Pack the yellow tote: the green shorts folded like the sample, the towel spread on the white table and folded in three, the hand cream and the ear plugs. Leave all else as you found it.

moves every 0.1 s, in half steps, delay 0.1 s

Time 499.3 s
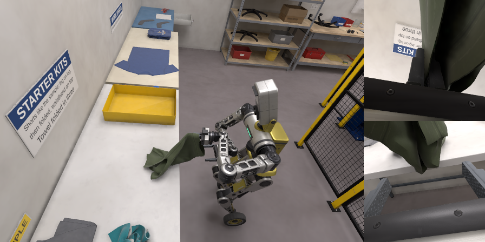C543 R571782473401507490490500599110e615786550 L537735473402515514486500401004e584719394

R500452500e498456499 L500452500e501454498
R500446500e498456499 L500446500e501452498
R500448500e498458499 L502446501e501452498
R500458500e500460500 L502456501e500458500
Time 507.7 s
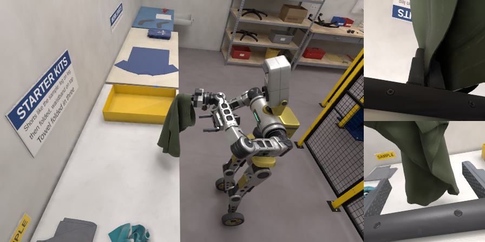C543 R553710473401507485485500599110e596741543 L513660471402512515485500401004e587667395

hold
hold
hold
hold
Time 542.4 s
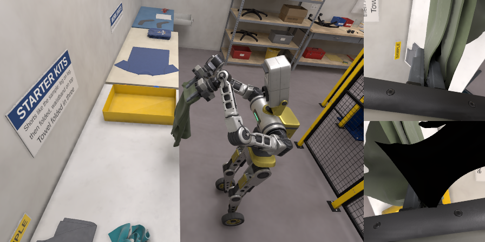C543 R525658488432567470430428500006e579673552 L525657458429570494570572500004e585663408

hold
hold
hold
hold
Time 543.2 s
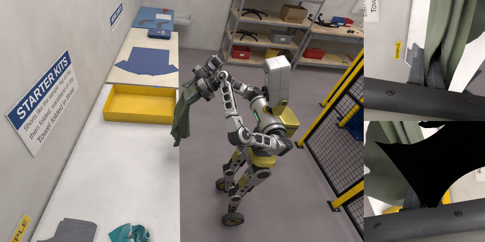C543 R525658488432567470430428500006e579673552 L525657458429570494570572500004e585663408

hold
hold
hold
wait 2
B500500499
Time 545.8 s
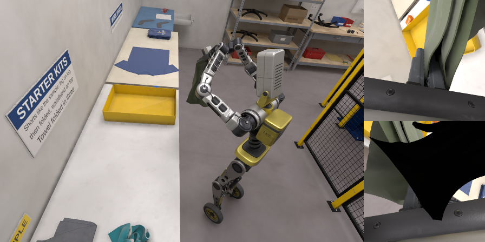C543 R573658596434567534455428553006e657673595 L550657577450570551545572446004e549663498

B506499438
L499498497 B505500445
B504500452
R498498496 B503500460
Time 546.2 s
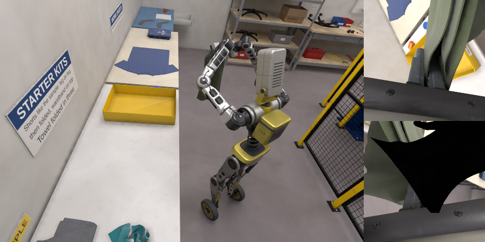C543 R592658609440567544465428560006e675673594 L566657594459570559535572440004e552663517

L498500499 B503500468
L498500499 B502500477
R498500499 B502500486
R497500498 L498500496
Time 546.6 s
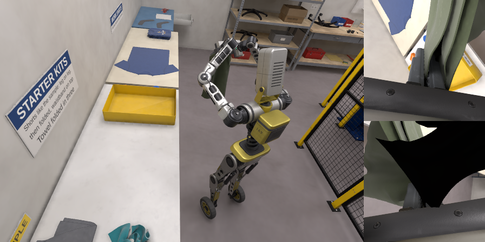C543 R601658614444567549469428563006e682673593 L574657601464570562530572437004e554663525

B505500499
L498500499 B513500501
B523500500
B532500500
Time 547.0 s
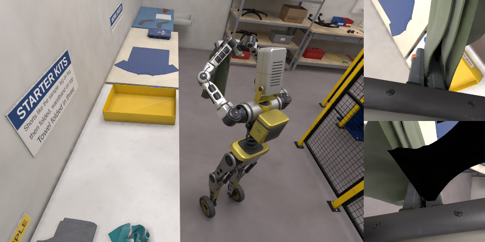C543 R598658618444567549469428563006e680673597 L572657605464570562530572437004e552663530

B540500500
B547500500
B554500500
B559500500
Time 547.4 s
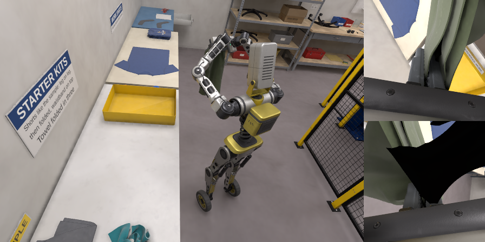C543 R589658635444567549469428563006e671673615 L563657622464570562530572437004e543663547

B564500500
B567500500
B570500500
B571500501
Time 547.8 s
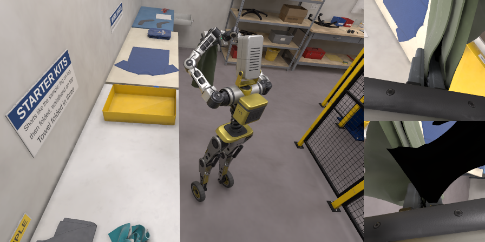C543 R576658661444567549469428563006e657673640 L549657648464570562530572437004e529663572

B570500501
R500498500 B569500500
B567500500
B563500500
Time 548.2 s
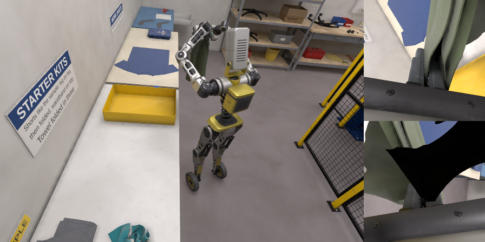C543 R562658687444567548469429563006e643673666 L535657674464570562531572437004e515663598

B558500500
B553500500
B546500500
B539500500
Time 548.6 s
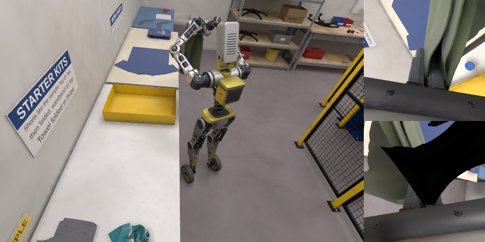C543 R551658708444567548469429563006e632673687 L524658695464570562531571437004e505663619

B531500500
B522500501
B513500501
hold
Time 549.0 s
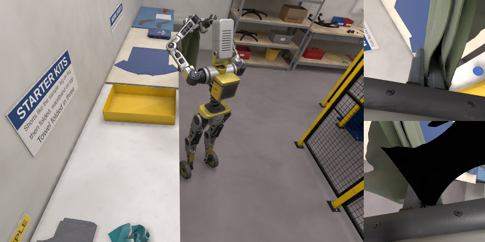C543 R546658717444567548469429563006e627673696 L519658704464570562531571437004e500663628

B501500505
B500500514
B502500524
L496500500 B504500533
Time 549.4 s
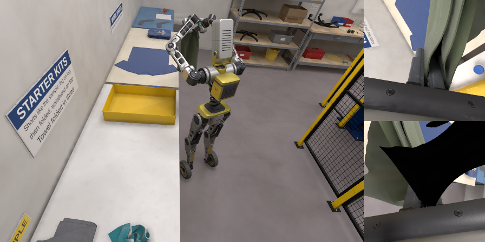C543 R541658715442567546467428561006e623673697 L515657701461570560533572438004e498663624

R498500499 B505500542
L498500499 B505500550
R498498499 L499500497 B506500557
R498498499 B506501563
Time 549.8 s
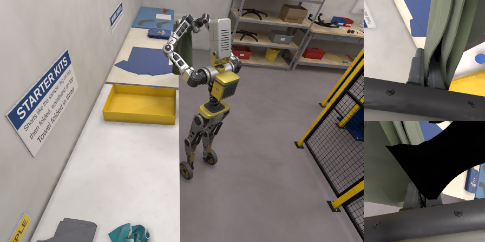C543 R522658708436567537458429556006e606673702 L498657690453570554541572444004e493663612

R498498499 L498500499 B507501568
B507501573
R499498497 B507500578
B507500581
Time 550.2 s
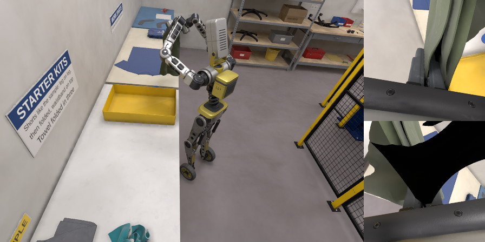C543 R496658691429567523447429546006e579672703 L476658668443570543553572454004e488663591

R501498498500498500500 B508500582
L499500497 B508501583
B508501583
B508501581
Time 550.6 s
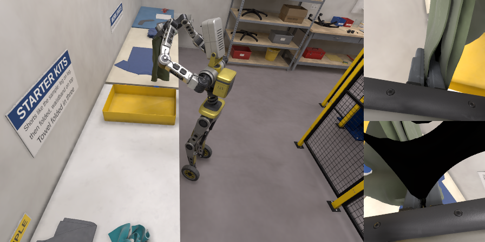C543 R472658666426567504437429531006e549672698 L458658639434570528562572468004e489663567

B507500578
B507500575
L502498501 B507500571
B507501566
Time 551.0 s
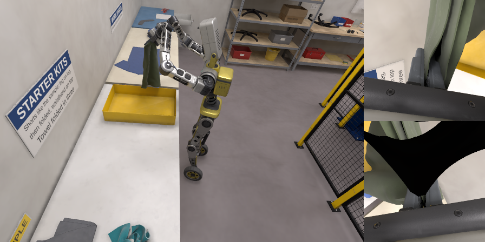C543 R456658638427567487432429516006e524672687 L449657609429570512568572483004e494663546

B506501560
L502500501 B505500553
R503498502 B504500545
B503500536
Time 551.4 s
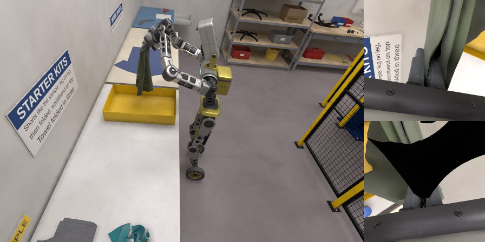C543 R448658616430567476430429505006e507673676 L446657587428570500570572494004e501663532

R501500503 B502500528
B502500519
R501498503 L501498503 B501500510
R501498505
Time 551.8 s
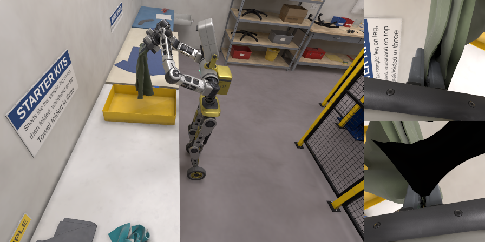C543 R446658608432567471430429501006e502673671 L446657578428570496570572499004e504663527

hold
L502500501
hold
hold
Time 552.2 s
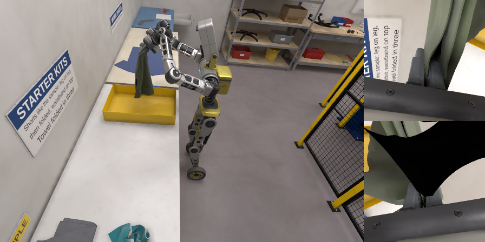C543 R446658609432567471430429501006e502673672 L446657579428570496570572499004e504663527

hold
hold
hold
R500500500
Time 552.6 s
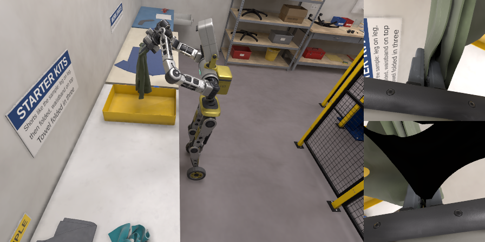C543 R446658609432567471430429501006e502673672 L446658579428570496570572499004e504663527

hold
hold
hold
hold
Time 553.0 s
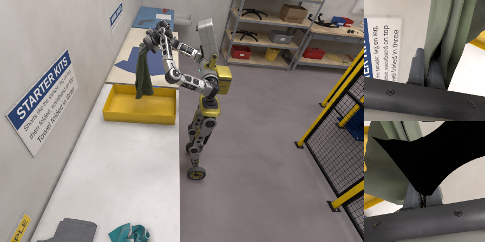C543 R446658609432567471430429501006e502673672 L446658579428570496570572499004e504663527

hold
hold
hold
hold
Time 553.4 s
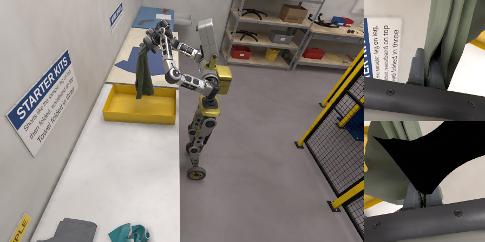C543 R446658609432567471430429501006e502673672 L446658579428570496570572499004e504663527

hold
hold
hold
hold
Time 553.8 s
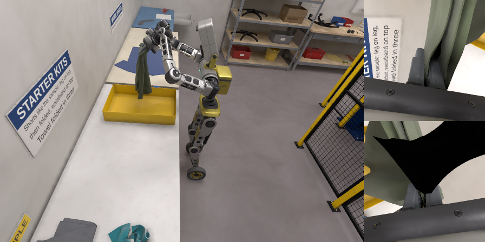C543 R446658609432567471430429501006e502673672 L446658579428570496570572499004e504663527

hold
hold
hold
hold
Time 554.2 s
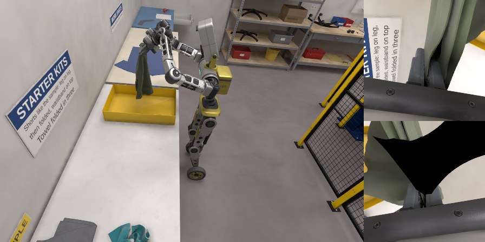C543 R446658609432567471430429501006e502673672 L446658579428570496570572499004e504663527

hold
hold
hold
hold
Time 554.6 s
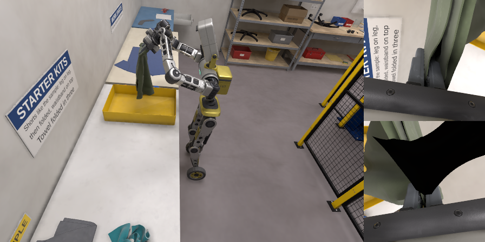C543 R446658609432567471430429501006e502673672 L446658579428570496570572499004e504663527

hold
hold
hold
hold
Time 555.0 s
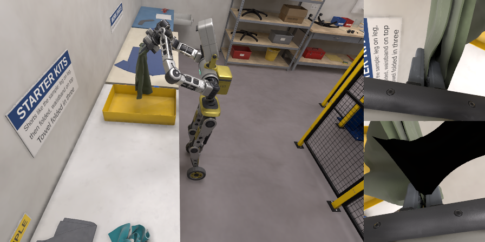C543 R446658609432567471430429501006e502673672 L446658579428570496570572499004e504663527

hold
hold
hold
hold
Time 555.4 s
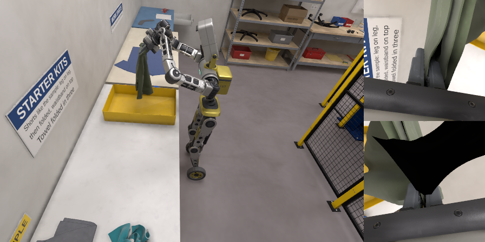C543 R446658609432567471430429501006e502673672 L446658579428570496570572499004e504663527

hold
hold
hold
hold
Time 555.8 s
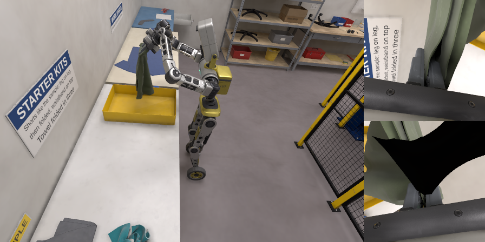C543 R446658609432567471430429501006e502673672 L446658579428570496570572499004e504663527

hold
hold
hold
hold
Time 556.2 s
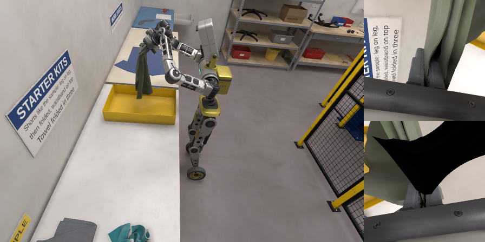C543 R446658609432567471430429501006e502673672 L446658579428570496570572499004e504663527

hold
hold
hold
hold
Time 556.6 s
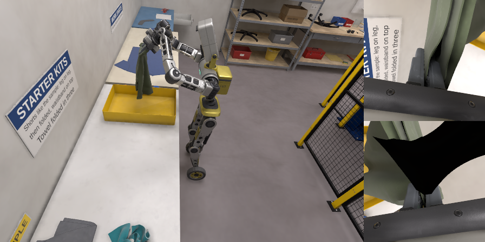C543 R446658609432567471430429501006e502673672 L446658579428570496570572499004e504663527

hold
hold
hold
R499510502498500496500 L501508503498500496500
R498520503495500492500 L500518504495498492500e501494505
